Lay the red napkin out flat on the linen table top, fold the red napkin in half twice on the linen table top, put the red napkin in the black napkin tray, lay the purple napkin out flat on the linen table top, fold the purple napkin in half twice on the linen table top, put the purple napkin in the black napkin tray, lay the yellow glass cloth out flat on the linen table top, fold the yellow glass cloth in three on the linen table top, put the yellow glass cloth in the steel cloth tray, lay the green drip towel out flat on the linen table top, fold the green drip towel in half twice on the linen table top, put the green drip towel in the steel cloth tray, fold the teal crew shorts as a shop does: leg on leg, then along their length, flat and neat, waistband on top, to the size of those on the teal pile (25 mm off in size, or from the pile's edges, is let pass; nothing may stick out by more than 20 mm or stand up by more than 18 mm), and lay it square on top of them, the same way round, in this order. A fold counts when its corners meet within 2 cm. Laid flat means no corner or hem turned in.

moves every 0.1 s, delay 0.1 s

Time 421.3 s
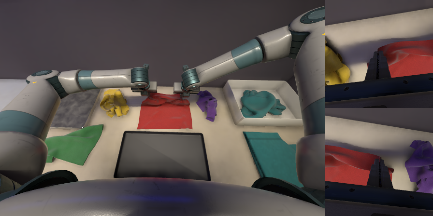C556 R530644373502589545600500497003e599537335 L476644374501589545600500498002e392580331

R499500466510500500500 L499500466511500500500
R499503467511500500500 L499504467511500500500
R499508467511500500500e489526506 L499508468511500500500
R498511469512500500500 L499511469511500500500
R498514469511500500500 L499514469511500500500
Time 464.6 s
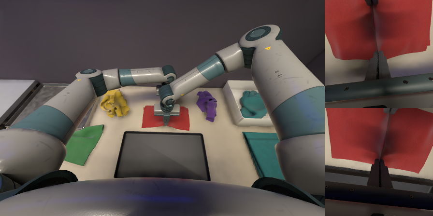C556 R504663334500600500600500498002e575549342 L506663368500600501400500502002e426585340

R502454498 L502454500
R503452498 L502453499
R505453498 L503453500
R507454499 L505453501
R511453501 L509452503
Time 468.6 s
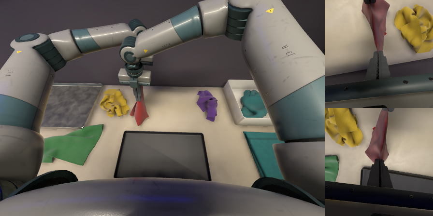C556 R468625349491600500600509497002e553527340 L469625384491600499400491503002e403554340

R530527497501500510500 L530525498501500509500
R532525497500500510500 L532524497501500509500
R532525498500500510500 L532524497501500510500
R531526498500500509500 L532525497501500510500
R530527498500500509500 L531526498501500509500
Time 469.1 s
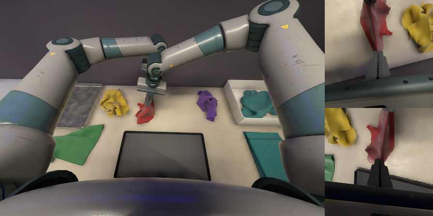C556 R479637349476597501597524497002e572536342 L480636384477597500403477503002e421559344

R529528498500500508500 L530528497501500508500
R529528498500500508500e542526491 L528528498501500508500
R528528498501500508500 L528528498501501508500e553517497
R528528497501500508500 L528527498501501508500
R529527497501500508500 L529527498501501508500
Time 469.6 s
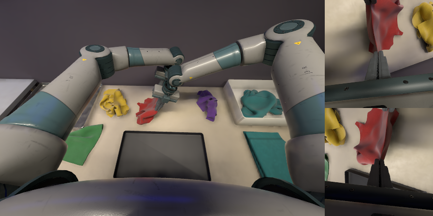C556 R491648349465594501594535497002e590546339 L493647383465594500406465503002e442566345

R530527497500500508500 L529527498501500507500
R531527498500500507500 L529526497501500507500
R531527498500500507500 L530525497501500507500
R531525498501500506500 L532523497501501506500
R534521498501500505500 L535520498501501505500
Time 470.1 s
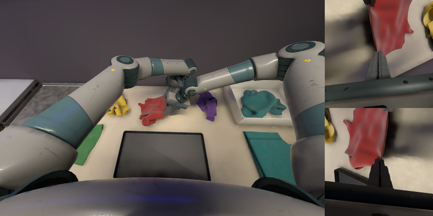C556 R503660348455589501589545497002e606557332 L504659383455589500411455503002e465574341

R532515498501501504500 L532515498502501504500
R524509498e520504487 L524508498
R515504498500500501500 L516503498
R509501499 L511500498501501499500e521512484
R507501499 L506500497e513519486
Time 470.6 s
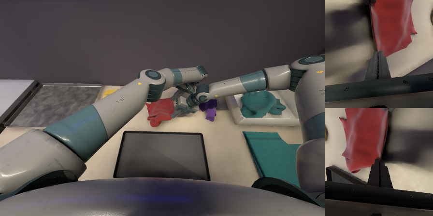C556 R514667348450586502586550497002e616562326 L516666383450586501414450503002e487580330

R506500499 L502500497
Le507513491
R501499498
hold
hold
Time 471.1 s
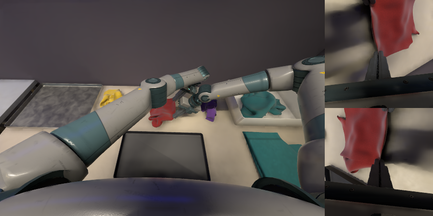C556 R517667348450587501586550498002e618562325 L519667383451587501413451503002e490586327

hold
L498498498500499500500
hold
hold
hold
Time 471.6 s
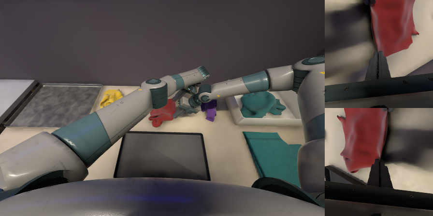C556 R517667348450587501587550498002e618562325 L519667383451587501413451502002e490586326

hold
hold
R498499499
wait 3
R499499499500500500520 L498499497500500500520
hold
hold
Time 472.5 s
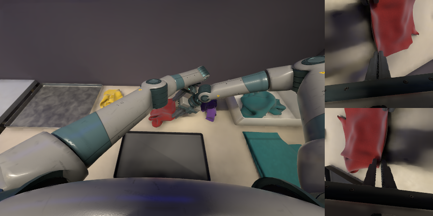C556 R517667348450587501587550498022e618562325 L519667383451587501413451502016e491586326

L498498498
hold
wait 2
R501494498500500498500 L500494498500500499500
R503487498500500496500 L502489499500500497500
R505479498500500494500 L504480499500500494500
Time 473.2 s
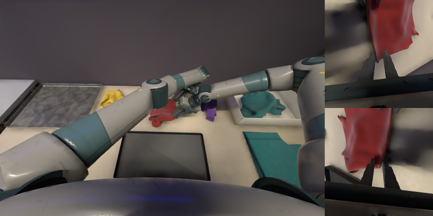C556 R517667348450587501587550497022e618562325 L519667383451587501413451503022e491586326

R507473498500500492504 L504473499500500491504
R507469498500500490500 L503468498500498489500
R506469498500500488506 L500467498500496488504
R505470498499500487500e483465511 L492466498501492488500e455492521
R504471499499500486505 L481465499502487488505e445489522
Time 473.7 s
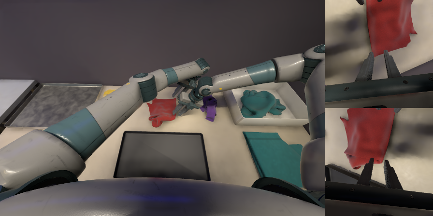C556 R520657348460592501592540497030e617552326 L521657383461592501408461501029e477584334

R502473498499500486500 L468465500502484487500e433482524
R500474498500500487505 L457466500502483487505e424475523
R499476498500500488500 L450468500502483488500e420476517
R499479498500500488504 L446471500502484488505e420476512
R499480498499500488500 L445474499501484489500
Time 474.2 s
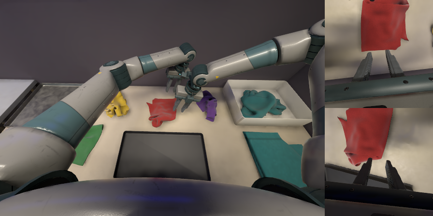C556 R522646348478598501597522497040e608537330 L509643383478598499404478481039e449577343

R499482498499500488506 L443476499501484489505e423489498
R498484499499500488500 L442480500501483488500
R497485499500500488505 L442483501502483488503
R495487499500500491500 L445487500501481491500
R493488500500500494506 L448491498501480494500
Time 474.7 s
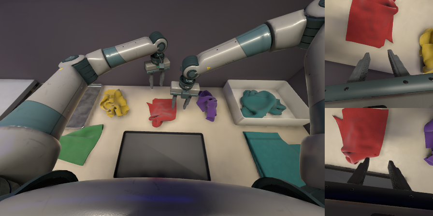C556 R522639348494600500600506497055e597528334 L486633384495600500409495459052e416573342

R489490503 L452493496500478498500
R486491505500500499506 L453495494500478500503
R481492508 L453495492500477500500
R478492510500500500505 L453496490500478500500
R474493511 L454496488499478500500e463498482
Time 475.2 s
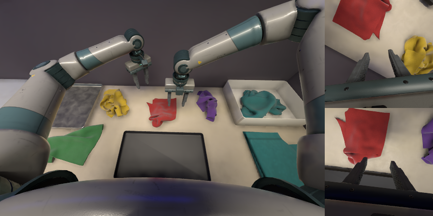C556 R517635349500600500600500497067e590525336 L466631383500600500426500433055e396574335

R472493513500500500506 L455496487499478500504
R470495515 L457497486499477501500
R469496515500500500503e469504508 L459497485500478501500
R472497513 L465498487500481501500
R478498511 L473498489500485500500
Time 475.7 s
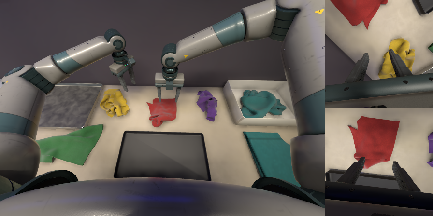C556 R504632356500600499600500497081e577526339 L446629377500600500453500411059e378573324

R486498506 L484498493
L493498496500496500504
hold
L501499498500499501497
hold
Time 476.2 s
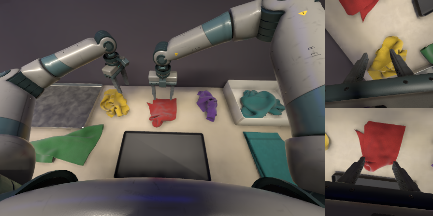C556 R499632358500600499600500497081e574527340 L441629375500600500463500407063e375573322

R501499499 L501499499500500500500
hold
L501499499
hold
hold
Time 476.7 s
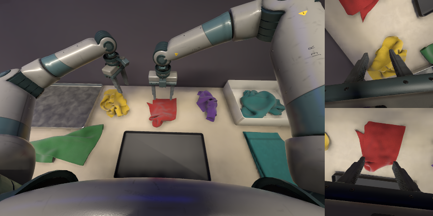C556 R499632358500600500600500497081e574527340 L441630375500600500463500407060e375574322

hold
hold
R503499499
L502498499
hold
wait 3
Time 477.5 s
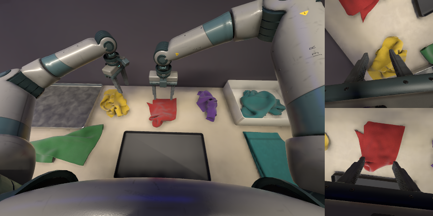C556 R500632358500600500600500497081e574527340 L441629375500600500463500407060e375574322

R498506505501500500497 L497501500500497500500
R496513512501500500490 L493502501500495500500
R492524522500500500494 L487504504500491500500
R489532530500500500496 L482506506500488500500
R486537535 L479507507500486501500
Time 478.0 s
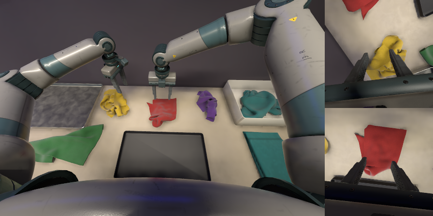C556 R498637363500600500600500497070e572530341 L438630376500600500469500405060e374574321

R485539537501499501495 L478507506500485501500
R485538537 L478506506500484501500
R486537537502500501497 L478506505500485500500
R487532531502500500500 L481505504500487500500
R490525525 L485504503500490500500
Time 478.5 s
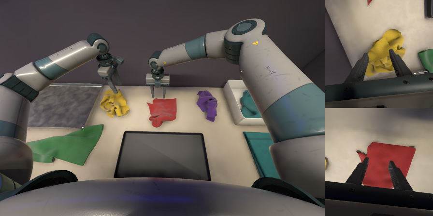C556 R492653378500600499600500497059e562547343 L429634379500600500490500400060e371575318

R494515515 L491502502
hold
hold
hold
hold
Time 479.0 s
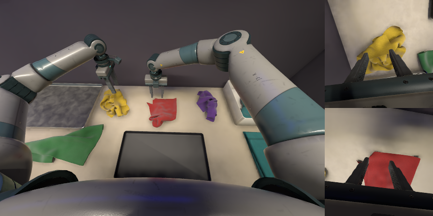C556 R489658384500600500600500497059e556554343 L425635380500600499497499400060e370575316

hold
R501508500
R502517501
R503525501e491520499
R503526502
R502523501
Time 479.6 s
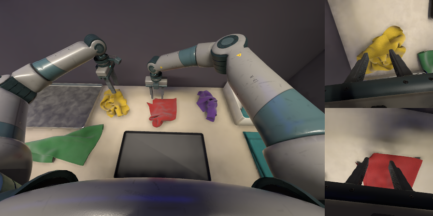C556 R490663384500600500600500497059e555557343 L425635380500600500497500400060e370575316

R501518500
R501513499
R501508499
hold
hold
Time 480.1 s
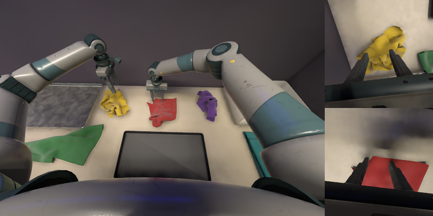C556 R490671385500600501600500497059e553562343 L425635380500600500497500400060e370575316

hold
R501501499500500500490
R501501499500500500490
R501501499500500500490
R501501498500500501503
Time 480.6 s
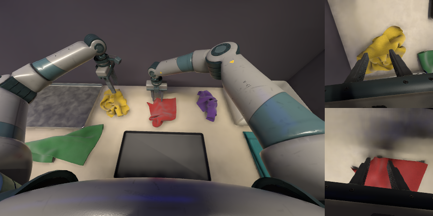C556 R490671385500600501600500497049e553562343 L425635380500600500497500400060e370575317

R501501498500500501496
hold
hold
hold
R500501498500500500493
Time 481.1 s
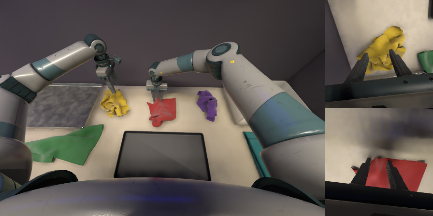C556 R490671385500600501600500497045e553562343 L425635380500600500497500400060e370575317

hold
hold
hold
R501501498500500500494
hold
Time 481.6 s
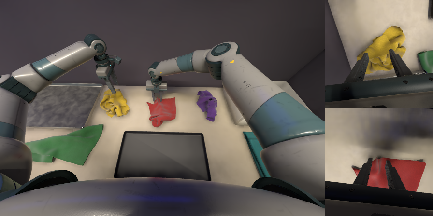C556 R490670385500600501600500497033e553562343 L425635380500600500497500400060e370575317

hold
hold
R501501498500499501493
hold
hold
R501501499500500500500
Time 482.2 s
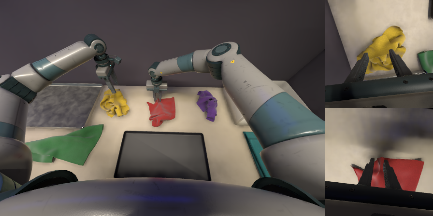C556 R490670385500600501600500498026e553562343 L425635380500600500497500400060e370575317

R501501499500500500494
hold
hold
R501501498500500500494
hold
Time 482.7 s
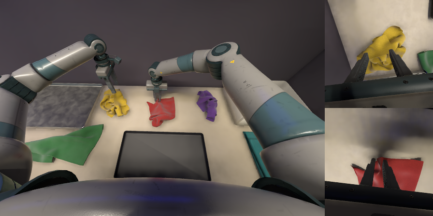C556 R490670385500600501600500498016e553562343 L425635380500600500497500400060e370575317

hold
hold
R501501498500500500493
hold
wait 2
R501502499500500500497
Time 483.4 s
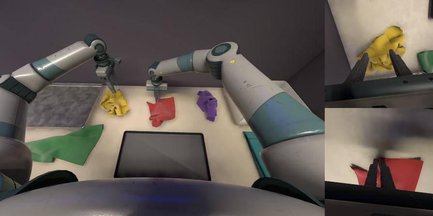C556 R490670385500600501600500498009e553562343 L425635380500600500497500400060e370575317

hold
R501502498
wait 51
R501496498
R502490498
R504480498500500500490
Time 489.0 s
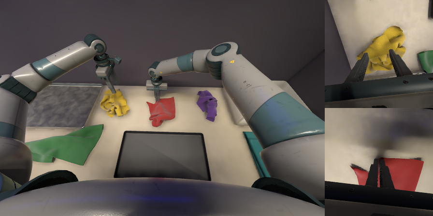C556 R490670385500600500600500498006e553562343 L425635380500600500497500400060e370575317

R506471498 L501498499500499500500
R510465498500503500500 L502498498500496500500
R512463498500505500500 L504499498500492500500
R518461498500509500500 L511500498500487500500
R525458498500512500500e525468499 L519501499500482500500
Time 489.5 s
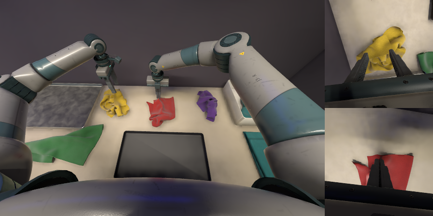C556 R492660384500600501600500495003e558554343 L426635380500600499501499400060e370575316

R532456498499514500500 L528501499500479501500
R538457498499515500500 L536502498500477501500
R542462498499516500500 L541502498501477501500e526507517
R543468498499516500500 L545504497501477500500
R544478497499516500500 L545505497500478500500
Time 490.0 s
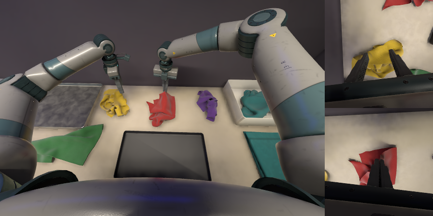C556 R505642384500600501597500476003e571539342 L437635380499600499529500404060e376578321

R543487497499516500500 L545507497500478500500
R543494498500517500500 L546508497500477500500
R544498498500518500500 L548509497500477500500
R545501498500519500500e531497491 L550511497500477500500
R546503498500519500500 L552513497500478500503
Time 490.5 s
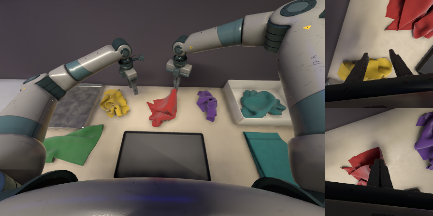C556 R522638384500600500589500454003e586534339 L455639379499600499559500419060e389583328

R547506497500519500500 L555515498501478500500
R546509497500519500500 L555517498501478500500
R541511497500516500500 L550515497501481500500e541513511
R532510498500512500500e517505493 L540512497500485500503
R519506498500507500500 L524507498500491499495
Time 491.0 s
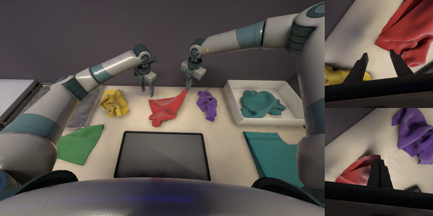C556 R541641383500600500573500432003e599534334 L476646379499600499581500441063e406590333

R509502499500504499500
L503500499
hold
L500499499501500500500
hold
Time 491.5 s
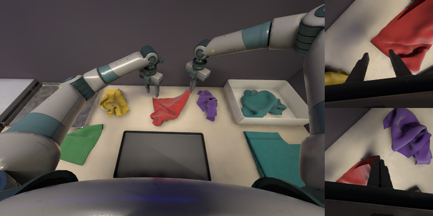C556 R546641383500600500569500427003e602533333 L483646378500600499585500448058e411590335

hold
hold
hold
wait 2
R498499499 L498499499
hold
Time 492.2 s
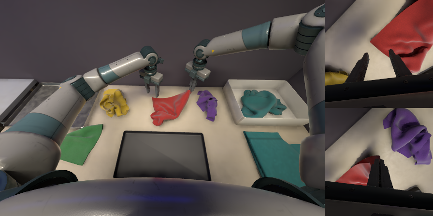C556 R546641383500600500569500427003e602533333 L483646378500600500585500448058e411590335

hold
hold
hold
L502504502500496500500
L505510506500492500500
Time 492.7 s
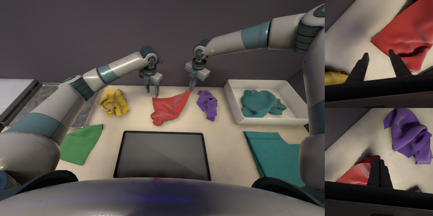C556 R545641383500600500569500427003e601533333 L482646379500600500585500448058e410590335

L509519511500485500500
L511525514500481500500
L512528515500478500500
L511528514500476500500
L509525511501476500500
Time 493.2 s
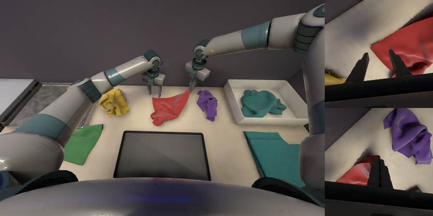C556 R545641383500600500569500427003e601533333 L486655384500600499595500469058e416594334

L507524508501477500500
L504522505501481500500
L502520502501486500500
L500519500501491500500
L500517500e505505497
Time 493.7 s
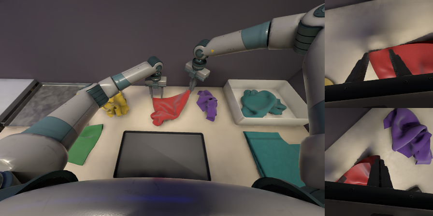C556 R545641383500600500569500427003e601533333 L488665387500600499600500497058e422600333

L499514500
L500511499
hold
L500503498
hold
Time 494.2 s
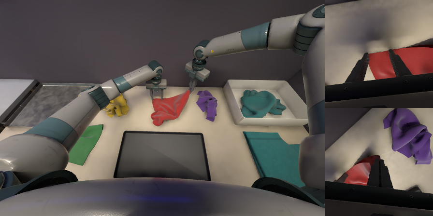C556 R545642384500600500569500427003e601534333 L489670387500600500600500500058e423602332

hold
L499503498500500501492
hold
hold
hold
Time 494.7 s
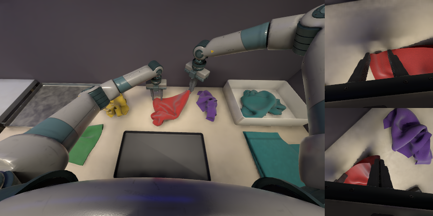C556 R545642384500600500569500427003e601534334 L489670387500600500600500500050e423602332

L498503499500501501494
hold
L498503498499500501493
hold
L498503498500500501493
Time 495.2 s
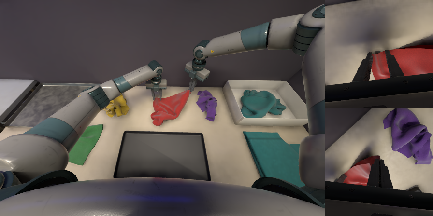C556 R545642384500600500569500427003e601534334 L489670387500600500600500499038e423602332

hold
L497503498500500501493
hold
L497503499500500501493
hold
